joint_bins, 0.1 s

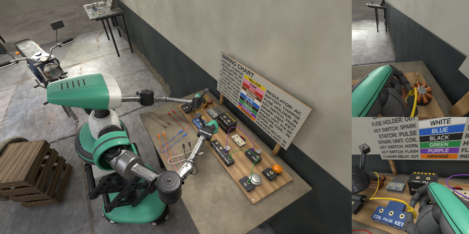R joints 106 66 -103 104 99 -27 48, 586 -156 130, 0 69 -72, 100 -1 0, 1, tips 18 35 106, 19 56 108, 7 45 63, -10 43 56, -22 42 51. L joints 82 -2 -73 39 10 -86 148, 756 102 60, 70 1 -72, 0 -100 -2, 2, tips 17 -34 107, 18 -56 108, 7 -45 63, -10 -43 56, -22 -42 51. Torso joints 204. Base. Camera 150 -766 984, 26 65 -72, 89 -45 -8

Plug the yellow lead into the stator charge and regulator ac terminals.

128 128 128 128 128 128 128 0 128 128 128 128 128 128 128 128 128 128 128 128 128 128 128 128 127 128 126 128 129 128 1 128 128 128 128 128 128 128 128 128 128 128 128 128 128 128 128 128 128 128
